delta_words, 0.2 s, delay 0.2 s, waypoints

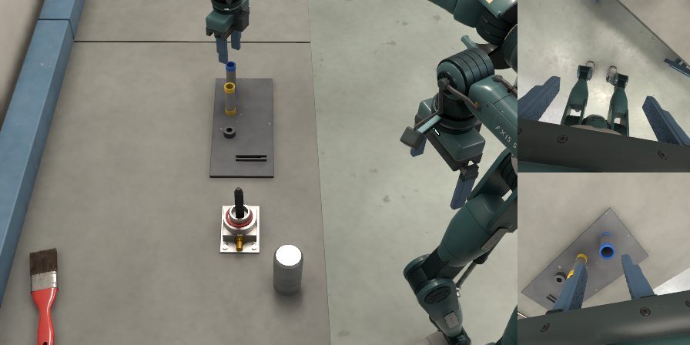R -66 1057 1303, 1 100 -1, 48 0 88, 46. L 284 868 762, 0 100 0, -38 0 92, 110. Camera 1191, 0 75 66, 100 0 0

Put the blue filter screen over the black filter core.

R left 1 down 12 away 6 tipaway 0 L right 0
